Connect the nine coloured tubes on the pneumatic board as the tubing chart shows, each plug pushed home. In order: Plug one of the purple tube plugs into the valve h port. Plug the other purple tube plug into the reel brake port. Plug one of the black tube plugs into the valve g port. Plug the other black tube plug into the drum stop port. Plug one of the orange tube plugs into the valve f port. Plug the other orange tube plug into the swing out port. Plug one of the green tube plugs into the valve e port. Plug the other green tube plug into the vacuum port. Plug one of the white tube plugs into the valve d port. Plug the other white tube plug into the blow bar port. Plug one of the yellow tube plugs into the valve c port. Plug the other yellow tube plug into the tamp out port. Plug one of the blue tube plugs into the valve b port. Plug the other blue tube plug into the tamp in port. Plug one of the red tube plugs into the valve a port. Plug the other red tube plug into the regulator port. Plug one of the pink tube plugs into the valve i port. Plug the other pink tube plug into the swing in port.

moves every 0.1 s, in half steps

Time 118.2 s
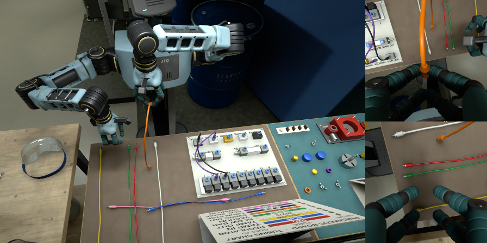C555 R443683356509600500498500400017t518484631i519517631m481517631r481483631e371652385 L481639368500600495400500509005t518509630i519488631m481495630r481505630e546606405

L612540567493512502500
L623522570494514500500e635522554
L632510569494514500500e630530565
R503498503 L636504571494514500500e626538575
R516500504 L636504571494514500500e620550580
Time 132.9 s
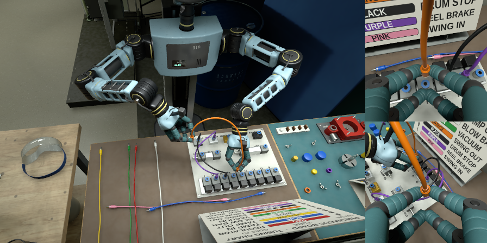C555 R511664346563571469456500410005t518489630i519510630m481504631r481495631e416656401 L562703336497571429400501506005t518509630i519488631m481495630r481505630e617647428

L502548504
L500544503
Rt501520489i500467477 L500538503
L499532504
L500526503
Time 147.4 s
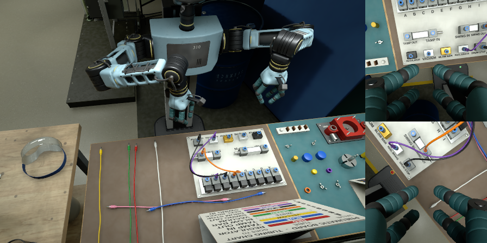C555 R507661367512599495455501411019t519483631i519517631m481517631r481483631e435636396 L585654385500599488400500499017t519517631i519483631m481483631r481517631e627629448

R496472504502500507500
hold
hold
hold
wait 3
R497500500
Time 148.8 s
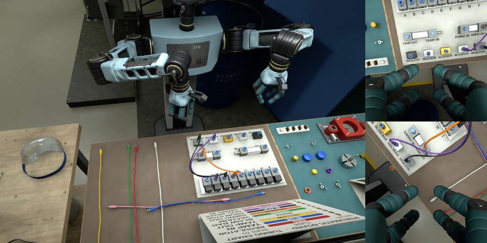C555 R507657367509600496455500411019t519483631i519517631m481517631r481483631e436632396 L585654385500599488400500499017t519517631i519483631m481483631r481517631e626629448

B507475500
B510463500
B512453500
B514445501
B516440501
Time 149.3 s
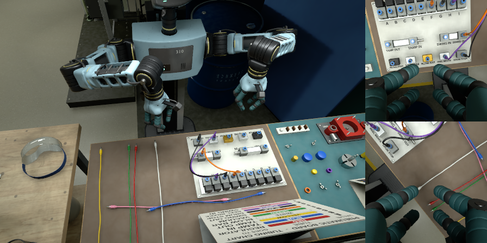C555 R484657358509599496455501411019t519483631i519517631m481517631r481483631e416632388 L563654375501599488400500499017t519517631i519483631m481483631r481517631e607629440

B516436500
B517434500
B517434500
B516436501
B515441500
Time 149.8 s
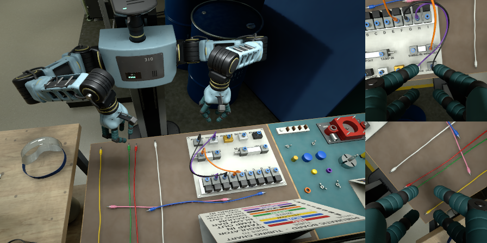C555 R452657344509599496455501411019t519483631i519517631m481517631r481483631e385632374 L531654362501599488400500498017t519517631i519483631m481483631r481517631e575629427

B514448500
B511456500
B508466501
B506478500
R506498505 B503490500
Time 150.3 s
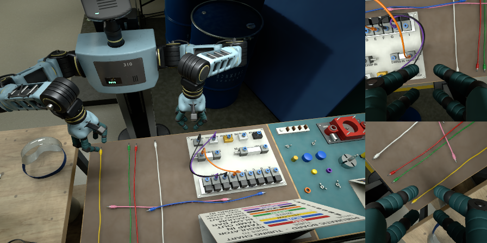C555 R434657336510599496455501411019t519483631i519517631m481517631r481483631e365632366 L513653354501599488400501498017t519517631i519483631m481483631r481517631e556629418

hold
hold
hold
hold
hold
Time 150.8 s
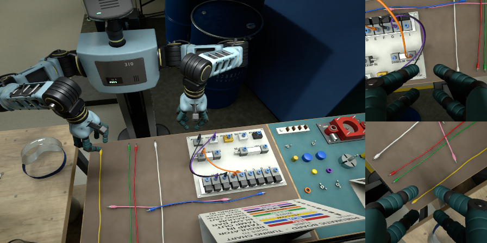C555 R436657337509599496455500411019t519483631i519517631m481517631r481483631e365632365 L514654355500599488400500498017t519517631i519483631m481483631r481517631e555629418

R486500503500494497500 L480506504503498500500
R478502507500488494500 L465516506507498501500
R457504509500476492500 L434530510516496501500
R438506508500466489500 L404544513523494502500
R424508509501458487500 L379554514530492503500
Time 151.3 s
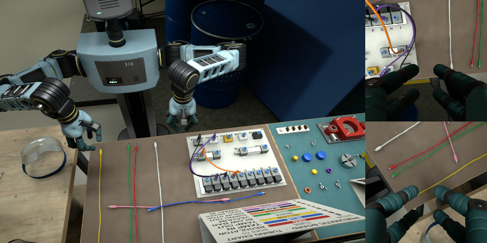C555 R429658338514599497468502405019t519483631i519517631m481517631r481483631e358634367 L503659356500600497400500496017t519517631i519483631m481483631r481517631e552628413

R415510509501454484500 L366562516531492504500e437492423
R414510511502452483500 L361564516531490504500e429496421
R416510512502450483500 L362566517531490504500e420500421
R417510514502450486500 L366572516533490506500
R417510514501450484500 L373578514533490506500
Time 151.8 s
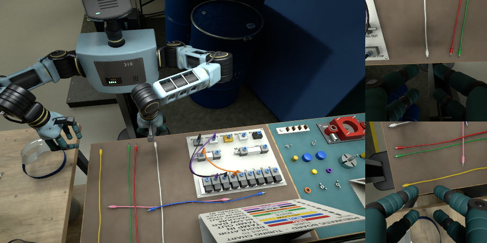C555 R412660339525597505502504400019t519483631i519517631m481517631r481483631e343642373 L476672359497598520401500489017t519517631i519483631m481483631r481517631e538628398

R418510512501450484500 L383592509534490504500
R420512511501450484500 L394604506533490506500
R423510510501450484500 L402614503533490506500
R431510510502450486500 L412620501531490507500
R447506508502452486500 L427620503529492504500
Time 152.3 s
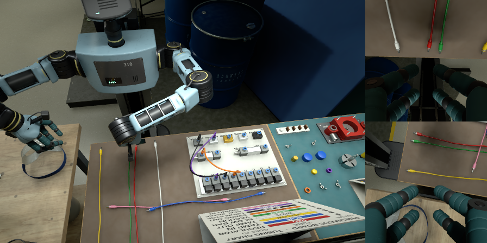C555 R397662341533593515536503407019t519483631i519517631m481517631r481483631e332648380 L455694359493590542402500483017t519517631i519483631m481483631r481517631e521638384

R463506504502456486500 L441618505521492503500
R482502502501464487500e499502501 L462610509513494504500e461558480
R494502500500472492500 L478598512506496503500
L492578512
L499556510
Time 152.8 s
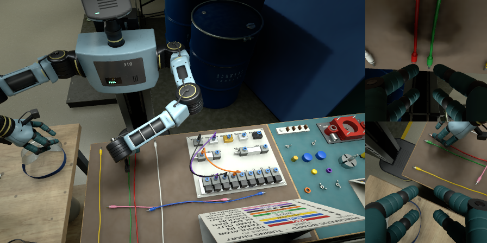C555 R393663341536591523555500417019t519483631i519517631m481517631r481483631e331649381 L448714361491586550402501480017t519517631i519483631m481483631r481517631e513650380

L502532507
L500516506
hold
hold
hold
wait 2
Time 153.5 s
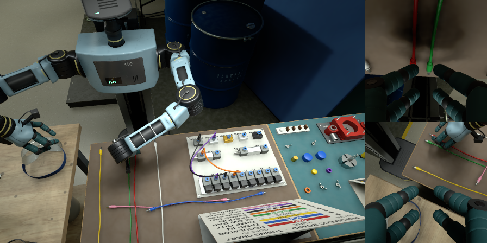C555 R393663341535591523555500417019t519483631i519517631m481517631r481483631e331649381 L448717362490587549402501480017t519517631i519483631m481483631r481517631e513652380

R503498503 L504498501
R504498504
hold
R504498504
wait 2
L491516510500504500500t500496500i500504500m500503500r500496500
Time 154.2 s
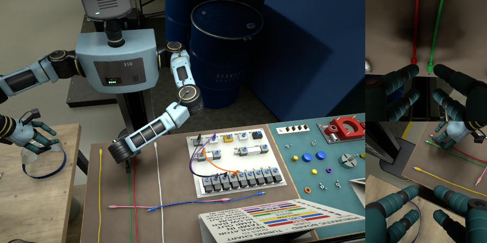C555 R393663341535591523555500417019t519483631i519517631m481517631r481483631e331649381 L448717361490587549402501480017t519517631i519483631m481483631r481517631e513652380

L480534519500506500500
L478548526500508500500t500496500i500504500m500504500
L484548529499508501500t500497500i500504500m500504500r500496500
L493536529499506501500
L498522526t500495498i500508497m500507497r500493497
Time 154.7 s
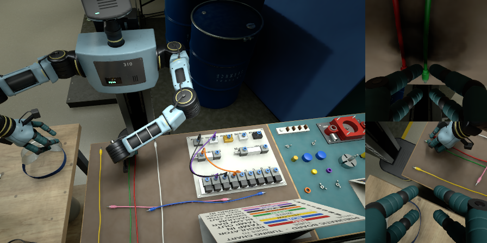C555 R393663341535591523555500417019t519483631i519517631m481517631r481483631e332649381 L445724365493587550401501484006t519511631i519489631m481488631r481512631e511656379

L500510524t500499500i500501500m500501500r500499500
L500504521t500496498i500507497m500507497r500493497
L498500526t500492496i500513494m500513494r500487494
L497500530t499500500i500501500m500501500r500499500
L496498543t500497499i500505498m500504498r500495498
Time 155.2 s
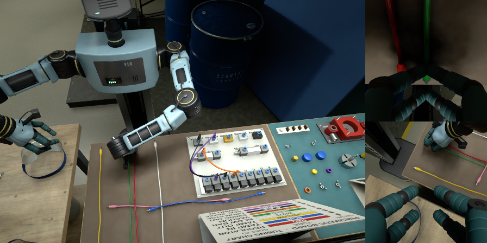C555 R393663341535591523555500417019t519483631i519517631m481517631r481483631e332649381 L444726370493587549401500485000t519508629i519494629m481494629r481506629e512656379

L495498555t500494498i500509496m500508497r500492497
L493498564
L493500564t500495498i500508496m500507497
L492500556i500507497r500494497
L495498544503500500500t500497499i500505498m500504498r500495498
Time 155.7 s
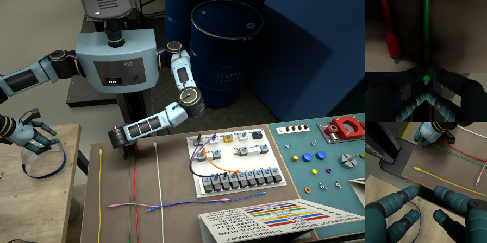C555 R393663341535591523555500417019t519483631i519517631m481517631r481483631e331649381 L443726381493587549401500485000t519507629i519495629m481494629r481506629e515655380

L498498528509500502500t500498500i500504499m500503499r500497499
L501498514517500502500
L501498501526500505500t500501500i500500499m500499500r500500499
L501498496531500504500t500506501i500494501m500494501r500506501
L503498494533500506500t500509501i500489502m500490502r500510502
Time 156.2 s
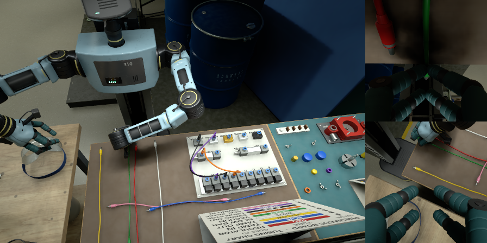C555 R394663341535591523555500417019t519483631i519517631m481517631r481483631e332649381 L442725384491580559401500485000t519509630i519493629m481492629r481508629e515659380

L503498497531500504500r500509502
L503498500521500503500r500506501
L503498500511500502500
hold
Li500499500
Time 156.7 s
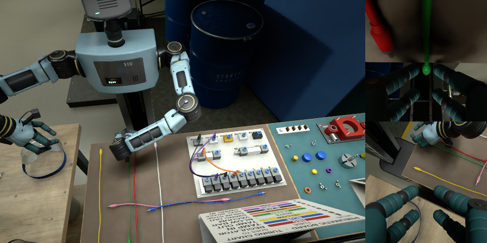C555 R393663341535591523555500417019t519483631i519517631m481517631r481483631e332649381 L442725384489571570401500485017t519517631i519484631m481483631r481517631e513663380

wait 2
L499502510
L499504516
L498508520
L499510516
hold
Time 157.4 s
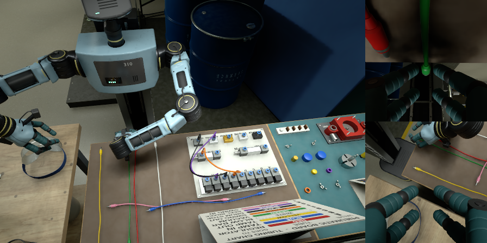C555 R393663341535591523555500417019t519483631i519517631m481517631r481483631e332649381 L442726386489571570401500485018t519517631i519483631m481483631r481517631e513664380

L500504506
hold
Lt500495500i500506500m500505500r500495500
hold
Lt500495500i500506500m500505500r500495500
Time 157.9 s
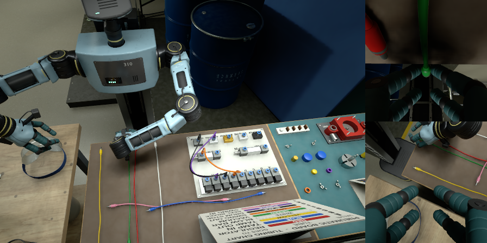C555 R393663341535591523555500417019t519483631i519517631m481517631r481483631e332649381 L442727386489571570401500485010t519513631i519487632m481487631r481513631e513664380

Lt500495500m500505500r500495500
Lt500501500i500501499m500505500r500495500
Lt500501500m500505500r500495500
Lm500505500r500495500
Lt500494498i500509497m500506497r500494497
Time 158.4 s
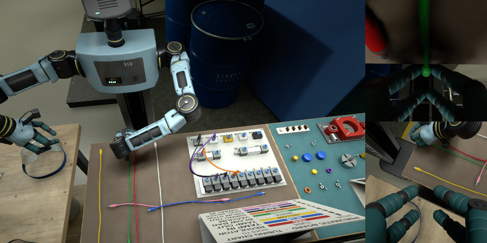C555 R393663341535591523555500417019t519483631i519517631m481517631r481483631e332649381 L442727386489571570401500485010t519513631i519487631m481493631r481507631e513664380

Lt500484493i500522490m500519489r500481489
Lt500477487i500533480m500530479r500470479
Lt500481490i500528484m500525484r500476484
Lt500488495i500519491m500516491r500485491
Lt500490496i500518492m500514493r500487493
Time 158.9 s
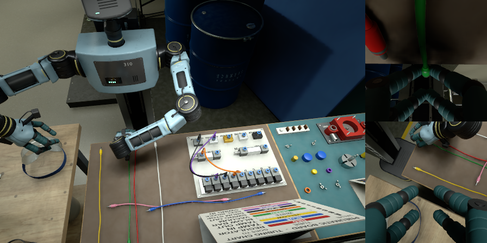C555 R393663341535591523555500417019t519483631i519517631m481517631r481483631e332649381 L442727386489571570401500485006t519511630i519488631m481495630r481505630e513664380

hold
Lm500514492
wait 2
Lt500494498i500509497m500507497r500493497
Lt500501500i500501500m500500501r500501500
Lt500502500i500498500m500498500r500502500
Lt500504500i500496500m500496500r500504500
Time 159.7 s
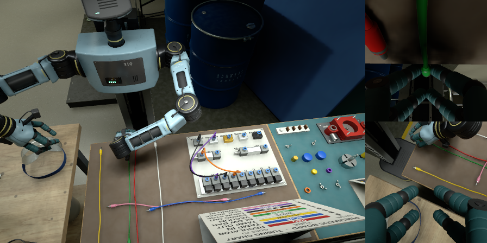C555 R393663341535591523555500417019t519483631i519517631m481517631r481483631e332649381 L442727386489571570401500485010t519513631i519487632m481493631r481508630e513664380

hold
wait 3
Li500499500
L502502504
L500502506i500499499e494494497
Le494494497
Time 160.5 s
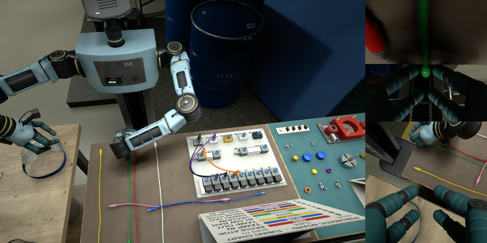C555 R393663341535591523555500417019t519483631i519517631m481517631r481483631e332649381 L442727386489571570401500485015t519515631i519484631m481490631r481510630e513664380

hold
hold
hold
Lt500496500i500503500m500504500r500497500
Lr500497501
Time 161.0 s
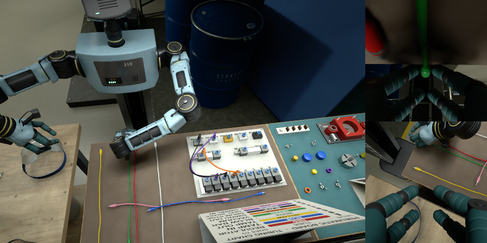C555 R393663341535591523555500417019t519483631i519517631m481517631r481483631e332649381 L441727386489571570401500485013t519513631i519484631m481492631r481509630e513663380

Lt500496501i500503501r500497501
Lt500496500i500504500m500504500r500496500
Lt500499500i500500501m500501500r500498500
Lt500491495i500514494m500513493r500487493
Lt500484491i500525487m500523486r500476486
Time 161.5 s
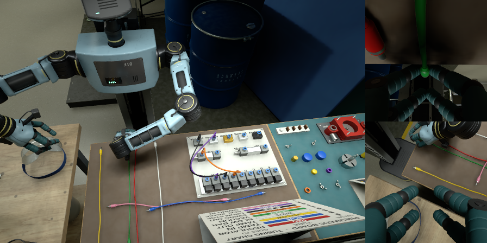C555 R393663341535591523555500417019t519483631i519517631m481517631r481483631e332649381 L441727387490571570401500485007t519510630i519487631m481495630r481506631e512663380

Lt500490495i500517492m500516491r500484491
Lm500515492
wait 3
Lt500495498i500509496m500508496r500492496
Lt500499500i500499500m500499500r500500501
Lt500498499i500506498m500505498r500495498
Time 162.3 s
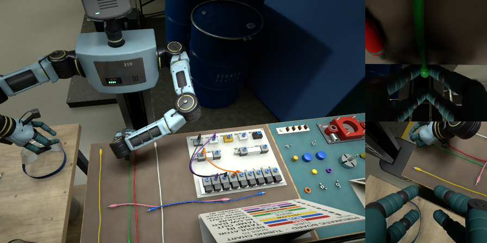C555 R393663341535591523555500417019t519483631i519517631m481517631r481483631e332649381 L441727387489571570401500485008t519510630i519486631m481494630r481507631e512663380

Lt500489495i500521490m500519490r500481489
Lt500481489i500532481m500530480r500470479
Lt500484492i500526486m500524485r500475485
hold
Li500526486m500524485r500475485
Lt500484492i500527485m500525484r500474484
Li500528485r500474483
Lt500483491i500528484m500526483r500473482
Li500529484m500527482
R503500503 L501498501t500482491i500530483r500472481
R507504507500504503500 L501490501496502499500t500482490i500530482m500528481r500471480
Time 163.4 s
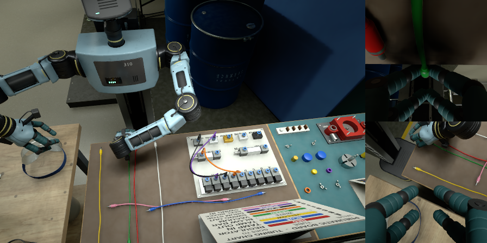C555 R393663341535591523555500417019t519483631i519517631m481517631r481483631e332649381 L441727387489571570401500485005t519509630i519488630m481495630r481505630e512663380

R515512511499512507500 L503478500490506499500t500481490i500531482m500528480
R525524517496522513500 L504458498483510498500i500531481m500529480r500470479
R534536523494532519500 L504438496477512498500t500481489i500532480m500530479r500470478
R542544528493540523500 L502414489472514498500t500480489m500530478r500469478
R548548530493544526500 L502396483469514499500i500533479r500469477
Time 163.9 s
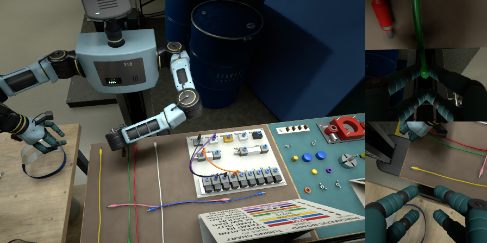C555 R398669344530594516542502409019t519483631i519517631m481517631r481483631e331649382 L442718385494578562400500491005t519509629i519488630m481496630r481505630e513655380

R550550532493548526500 L500380476469510499500t500479489i500534478m500532477r500468476
R552550532493548526500 L499372469472508498500t500479488
R552550532491546524500 L499368466473506500500
R548546530493544523500 L498364463474504498500
R539538525494536519500 L497364462474504498500e488420519
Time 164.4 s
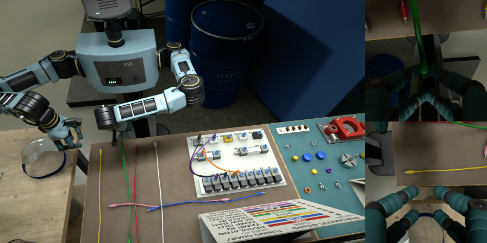C555 R408679349515599503510502401019t519483631i519517631m481517631r481483631e334649378 L442694378498590544400500497005t519509629i519488630m481496630r481505630e514639381

R531528520496526513500 L496362463476502500500
R518516513498516509500 L496364463475504501500
L496364463475502501500
L497364462473504500500
L498364460473502500500
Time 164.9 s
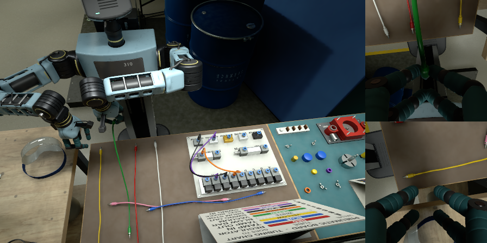C555 R411683352509600500498500400019t519483631i519517631m481517631r481483631e337649376 L441666370499596528400499499005t519509629i519488630m481496630r481505630e510625386

L498364460474504498500e459428536
L498364460474502498500e452424543
L497364462473502500500e446422550
L498368463473504500500e441432552
L503388470475504501500e452448543
